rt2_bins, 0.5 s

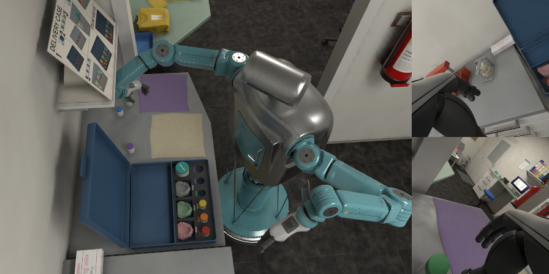R 422 -494 66, -20 -4 -98, -95 -23 20, 50, tips 15 15 124, 21 79 125, 4 79 126. L 329 415 339, 0 0 -100, -100 0 0, 96, tips 15 12 123, 21 -106 124, 4 -106 125. Base. Camera 724 604 1454, -29 -46 -84, -88 48 4

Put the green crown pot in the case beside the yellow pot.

0 154 110 130 129 123 139 122 128 128 128 128 128 128 128 128 128 128 128 128 128 128 128 0 128 128 128 128 128 128 128 128 128 128 128 128
